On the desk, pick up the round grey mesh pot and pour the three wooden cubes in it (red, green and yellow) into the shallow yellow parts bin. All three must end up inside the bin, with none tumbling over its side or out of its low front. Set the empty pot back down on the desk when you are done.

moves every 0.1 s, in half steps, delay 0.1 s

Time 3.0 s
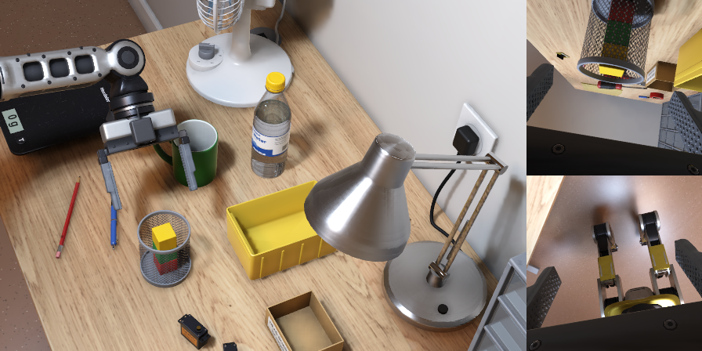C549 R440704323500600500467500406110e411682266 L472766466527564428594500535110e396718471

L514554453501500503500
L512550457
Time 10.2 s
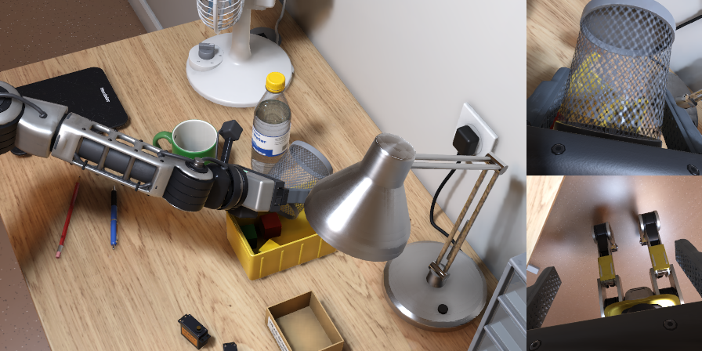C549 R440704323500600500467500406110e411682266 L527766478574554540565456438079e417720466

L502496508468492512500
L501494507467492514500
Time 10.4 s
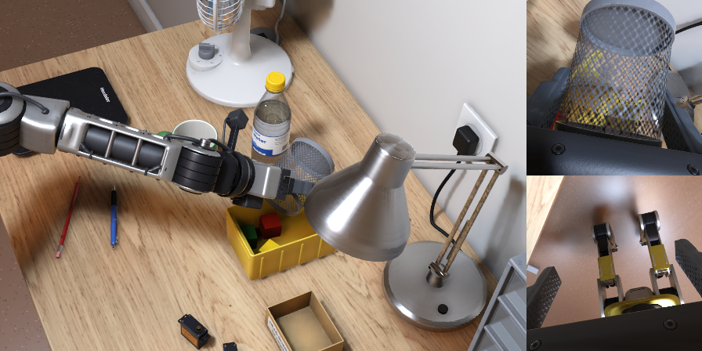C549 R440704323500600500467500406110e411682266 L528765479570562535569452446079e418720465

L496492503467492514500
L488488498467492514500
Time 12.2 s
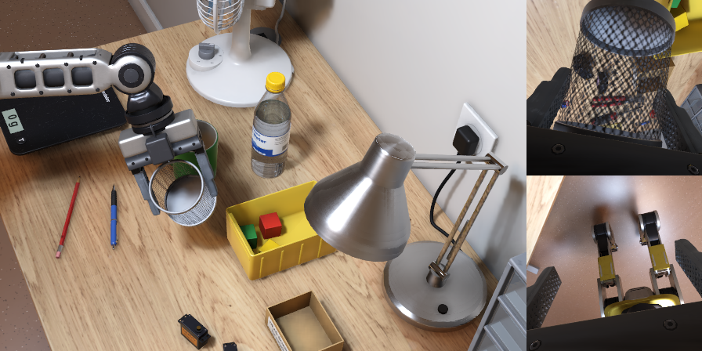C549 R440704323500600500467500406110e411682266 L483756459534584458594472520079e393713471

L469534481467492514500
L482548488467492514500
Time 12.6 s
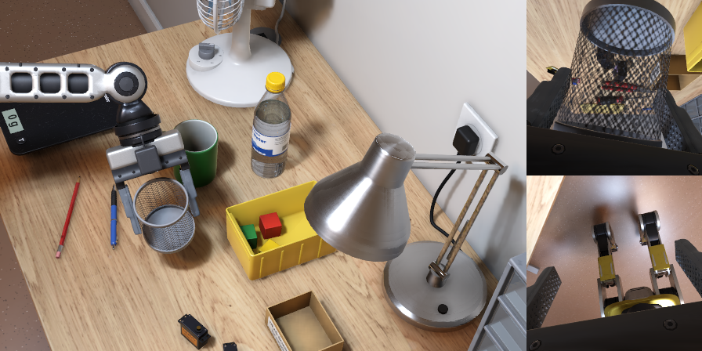C549 R440704323500600500467500406110e411682266 L477766454529572437594490532079e392715471

L498564495475494512500
L499556497484496507500
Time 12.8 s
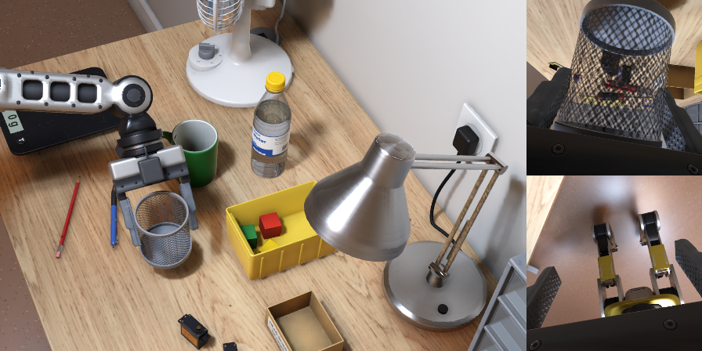C549 R440704323500600500467500406110e411682266 L476772454527568432594496534079e394716471

L500546500494498503500
L499532502497498501500
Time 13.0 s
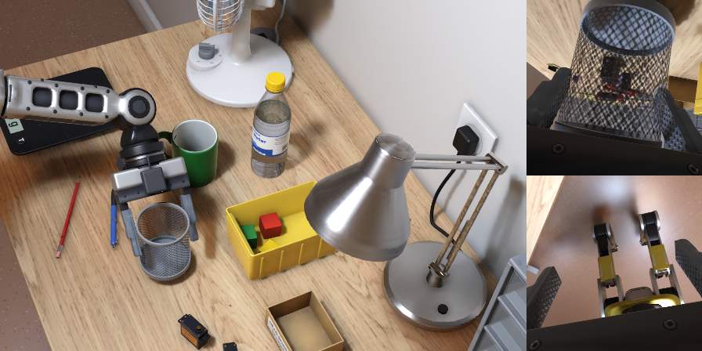C549 R440704323500600500467500406110e411682266 L476778454527565429594500535079e398718471

L500518500
L500508500
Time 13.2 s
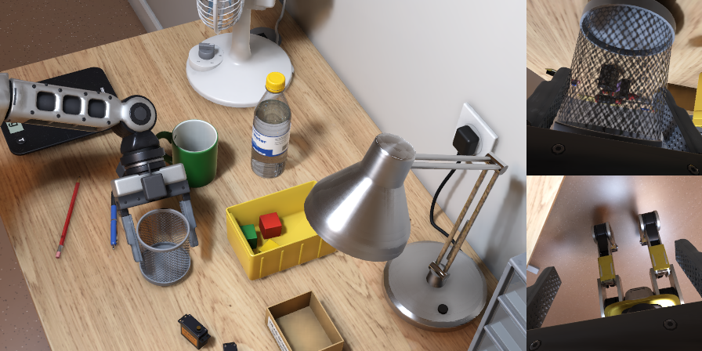C549 R440704323500600500467500406110e411682266 L476780454527564428593500536079e398718471

hold
hold
L497500501500500500531
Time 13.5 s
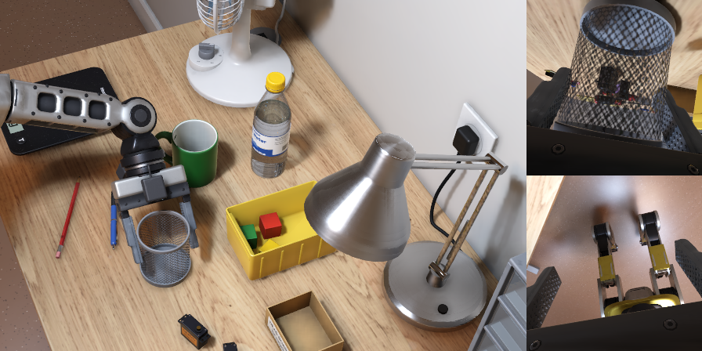C549 R440704323500600500467500406110e411682266 L477781454527564429593500536079e399718471

hold
L500500500
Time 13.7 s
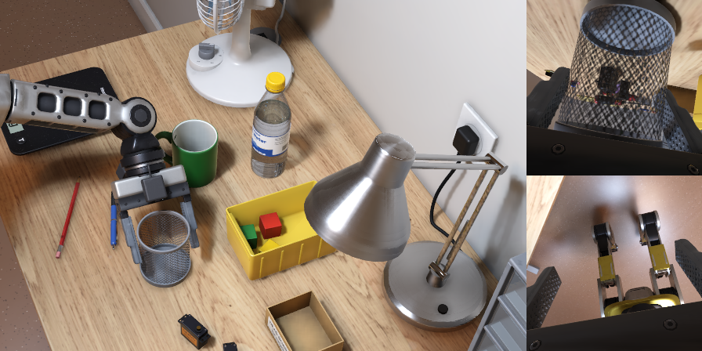C549 R440704323500600500467500406110e411682266 L476781454527564429593500536109e398718471

hold
L498492508
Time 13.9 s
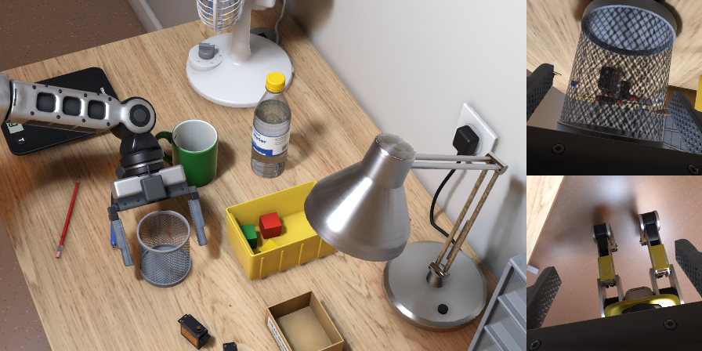C549 R440704323500600500467500406110e411682266 L476781454527564429593500536110e398718471

L493480521
L486462538
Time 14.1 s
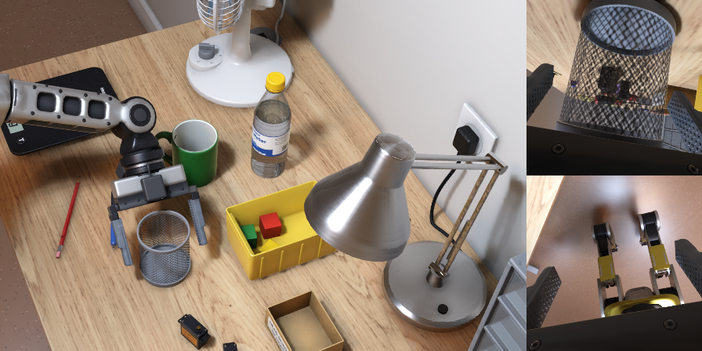C549 R440704323500600500467500406110e411682266 L476780454527564429593500536110e398718471

L480442548
L478430556
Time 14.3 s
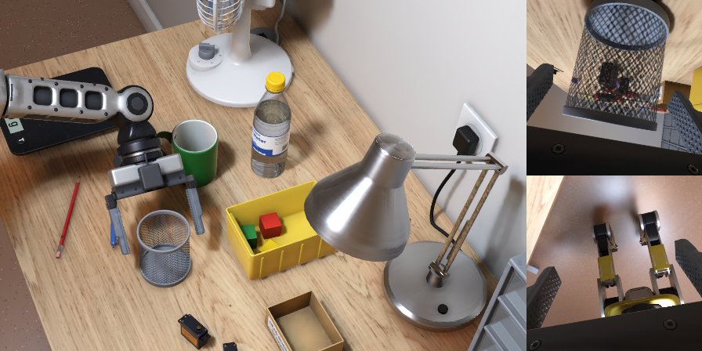C549 R440704323500600500467500406110e411682266 L475776458527564429593500536110e397717471

L478426556
L483430548
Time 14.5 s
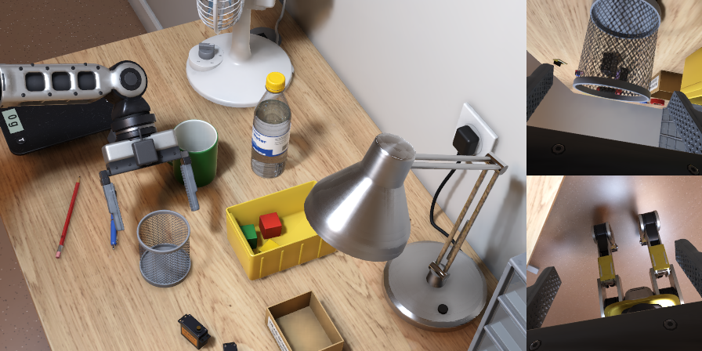C549 R440704323500600500467500406110e411682266 L472769465528565429593500536110e395717471

L486436538
L490456526
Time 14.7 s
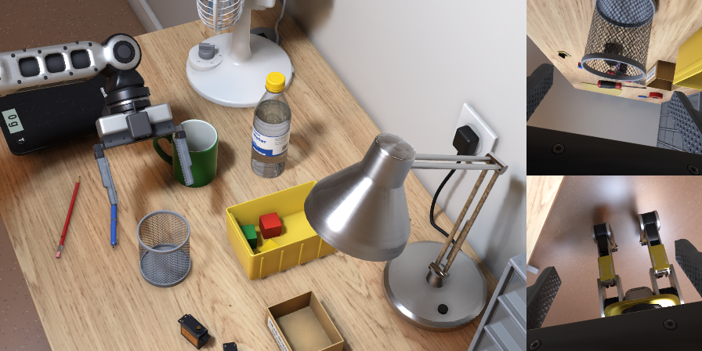C549 R440704323500600500467500406110e411682266 L470759471528565429593500536110e395715471

L496480511
hold
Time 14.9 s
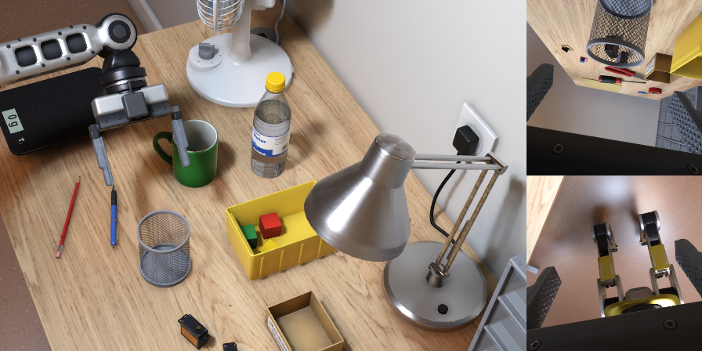C549 R440704323500600500467500406110e411682266 L469755474528565429593500536110e395715471

hold
hold
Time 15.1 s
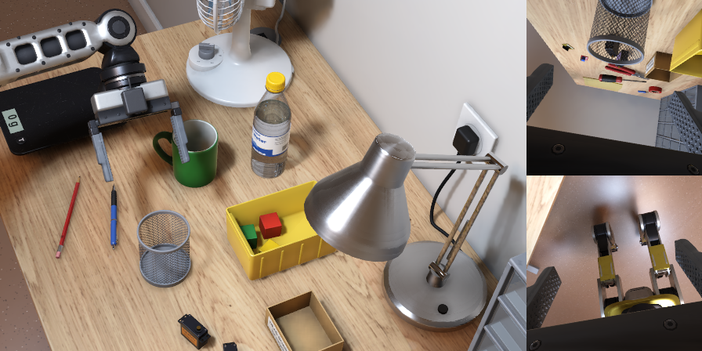C549 R440704323500600500467500406110e411682266 L469755474527565429593500536110e395715471

hold
hold
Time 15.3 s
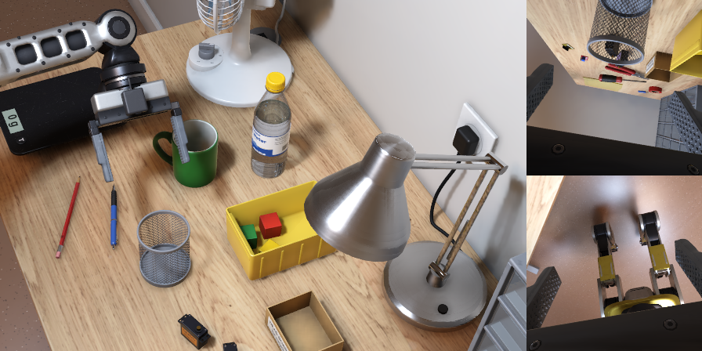C549 R440704323500600500467500406110e411682266 L469755474527564429593500536110e395715471

hold
hold
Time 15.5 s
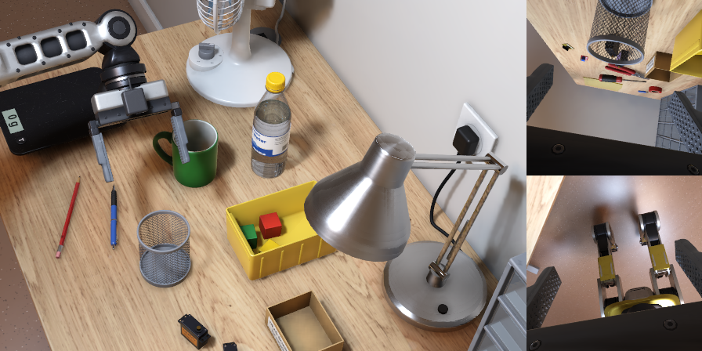C549 R440704323500600500467500406110e411682266 L469755474527564429593500536110e395715471

hold
hold
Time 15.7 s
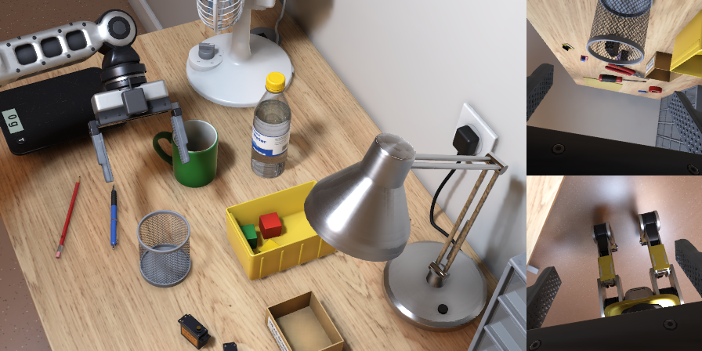C549 R440704323500600500467500406110e411682266 L469755473527564429593500536110e395715471

done
